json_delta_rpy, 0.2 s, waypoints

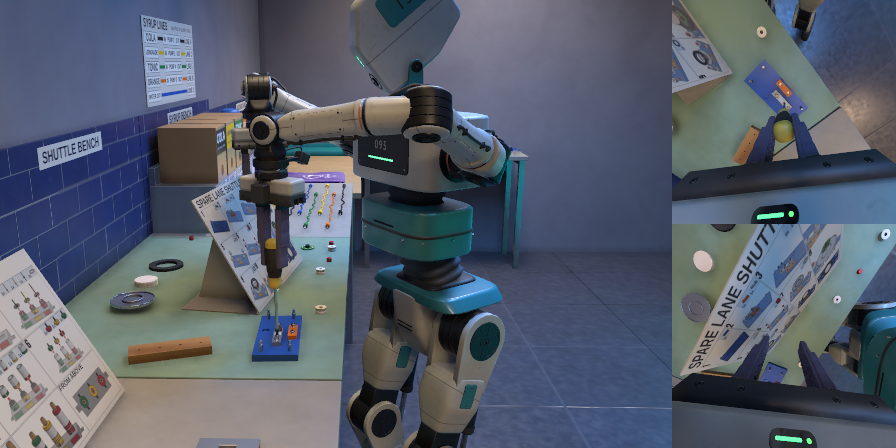R 380 -170 249, 0 1 -100, -97 26 0, 54. L 497 131 186, 0 1 -100, -41 91 1, 29. Base. Camera 1031 1238 565, -51 -83 -24, -85 52 -1

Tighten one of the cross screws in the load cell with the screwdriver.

{"right": {"position": {"x": 0.4, "y": -0.1, "z": 0.0}}, "left": {"position": {"x": -1.0, "y": 0.0, "z": -2.0}, "rotation": {"roll": -0.5, "pitch": -0.2, "yaw": -29.0}, "grip": 0.00}}
